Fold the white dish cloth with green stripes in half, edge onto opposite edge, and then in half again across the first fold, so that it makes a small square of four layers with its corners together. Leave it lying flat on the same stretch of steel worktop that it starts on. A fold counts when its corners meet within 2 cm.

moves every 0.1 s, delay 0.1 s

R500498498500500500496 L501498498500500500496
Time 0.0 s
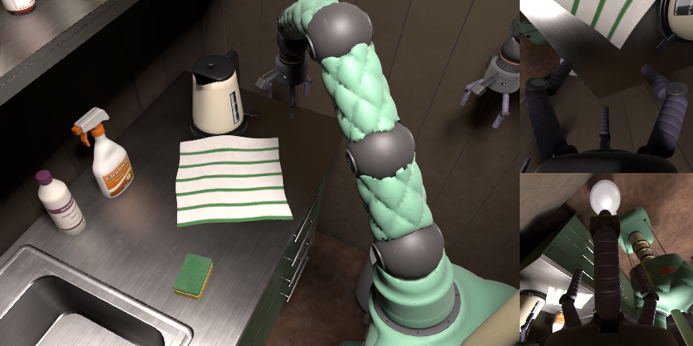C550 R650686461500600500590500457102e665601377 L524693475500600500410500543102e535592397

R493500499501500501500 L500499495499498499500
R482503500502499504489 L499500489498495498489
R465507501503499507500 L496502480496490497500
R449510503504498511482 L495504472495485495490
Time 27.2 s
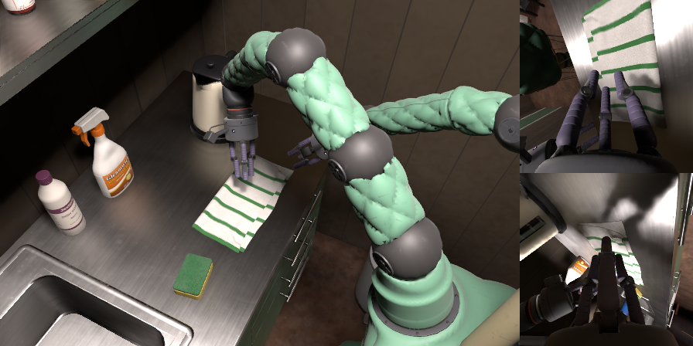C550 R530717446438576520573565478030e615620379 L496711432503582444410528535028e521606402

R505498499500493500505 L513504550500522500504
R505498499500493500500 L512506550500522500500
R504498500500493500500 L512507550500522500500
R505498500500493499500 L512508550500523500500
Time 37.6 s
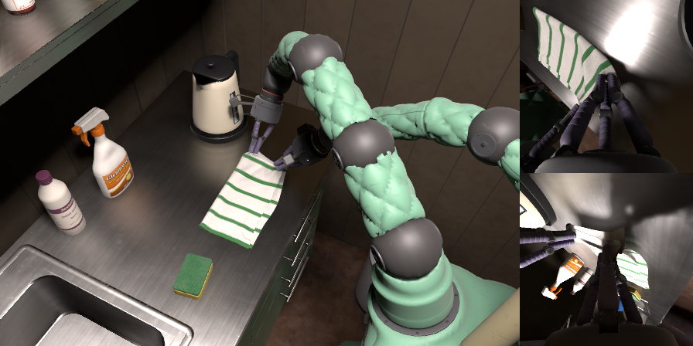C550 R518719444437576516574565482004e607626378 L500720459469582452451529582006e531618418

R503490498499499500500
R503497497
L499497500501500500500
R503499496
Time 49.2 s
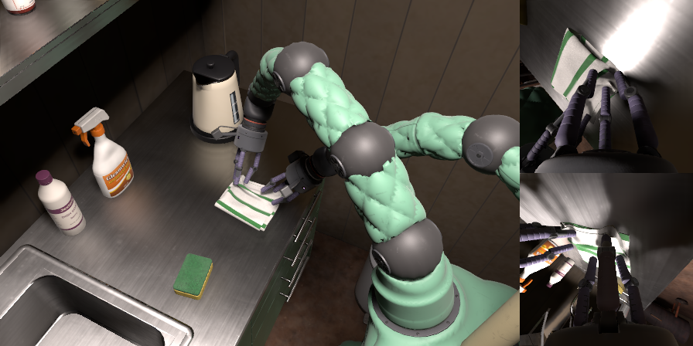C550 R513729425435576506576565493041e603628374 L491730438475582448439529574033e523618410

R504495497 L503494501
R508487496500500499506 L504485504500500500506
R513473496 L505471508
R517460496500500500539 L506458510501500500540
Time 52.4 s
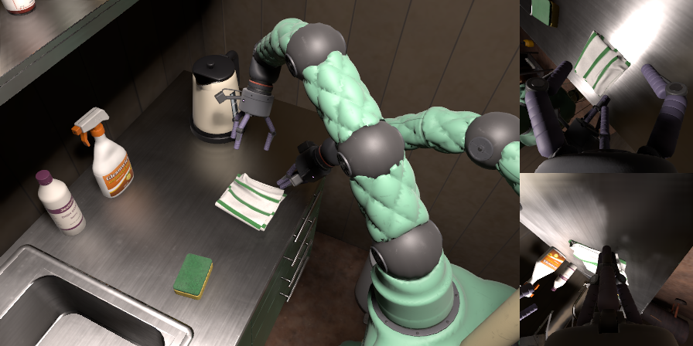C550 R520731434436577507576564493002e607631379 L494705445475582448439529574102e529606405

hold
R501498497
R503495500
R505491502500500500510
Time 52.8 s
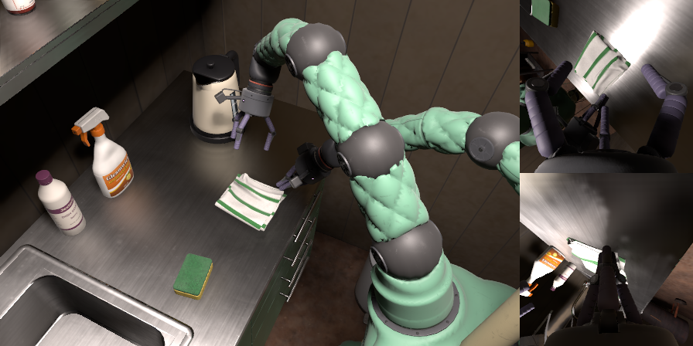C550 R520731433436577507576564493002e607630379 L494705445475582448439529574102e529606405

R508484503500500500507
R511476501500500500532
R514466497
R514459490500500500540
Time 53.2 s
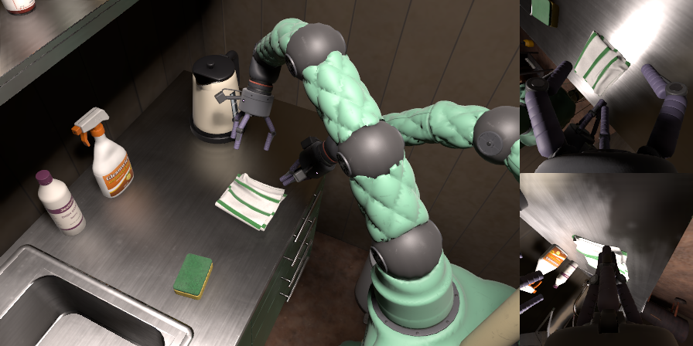C550 R523726434436577506576564492006e609627379 L494705445475582448439529574102e529606405

R509455479500500500540
R503455470500499500540
R498461468500499500540
R496470473500499500540
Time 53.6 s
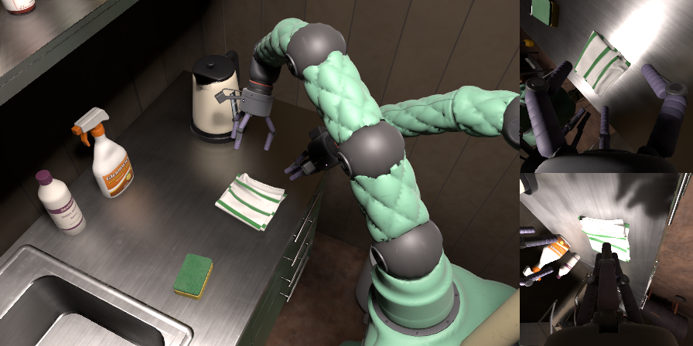C550 R526709426436576507576565493021e614611371 L494705445476582448439529574102e529606405

R497483482499500500540
R499492491499500500540
R501497496500500500540
R501498498500499500540
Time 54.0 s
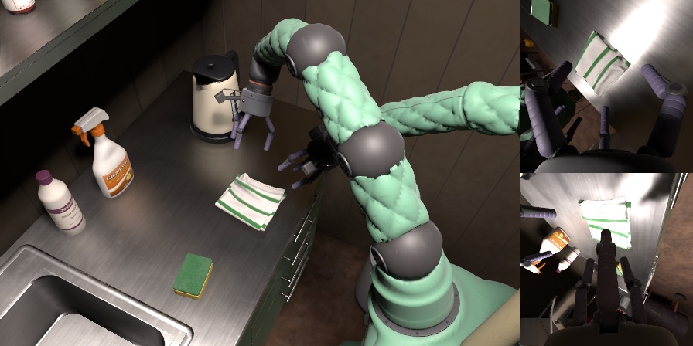C550 R525705422436577506576564492052e615607368 L494705445475582448439529574102e529606406

R500498498500500500540
R500498499500500500533
hold
hold
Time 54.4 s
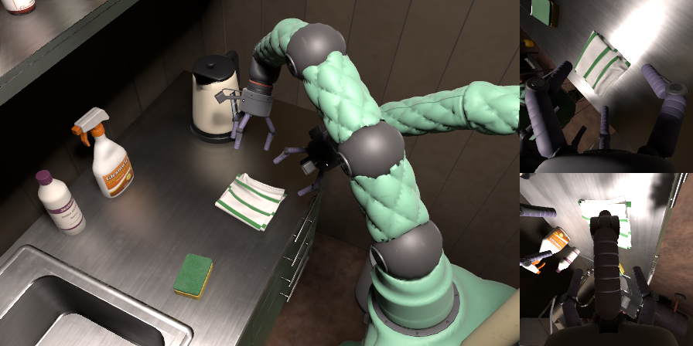C550 R525705422436577506576564493102e615607368 L494705445475582448439529574102e529606405

hold
hold
hold
hold
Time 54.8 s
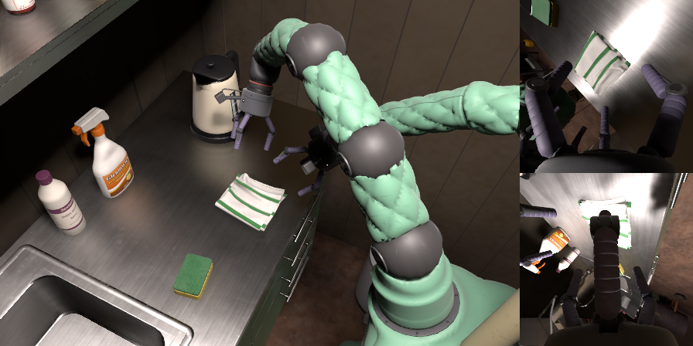C550 R525705422436577506576564493102e615607368 L494705445475582448439529574102e529606405

hold
hold
hold
hold
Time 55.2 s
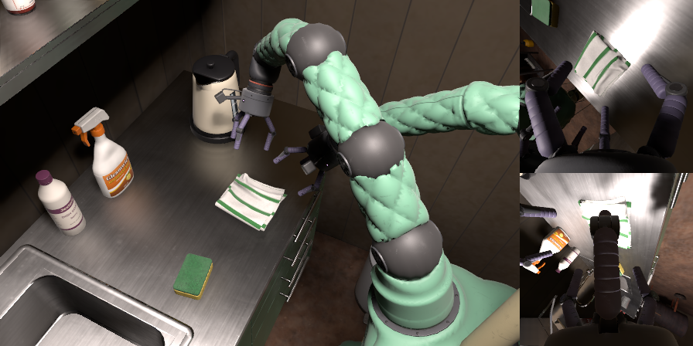C550 R525705422436577506576564493101e615607368 L494705445475582448439529574102e529606405

hold
hold
hold
hold
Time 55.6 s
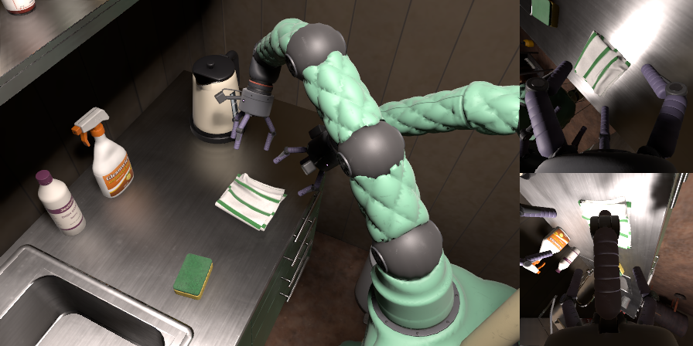C550 R525705422436577506576564493101e615607368 L494705445475582448439529574102e529606405

hold
hold
hold
hold
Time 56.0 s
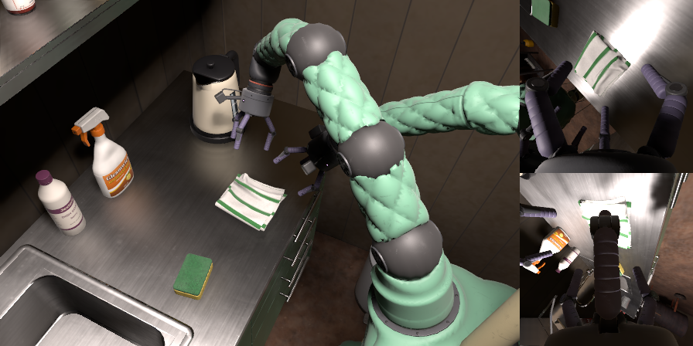C550 R525705422436577506576564493101e615607368 L494705445475582448439529574102e529606405

done
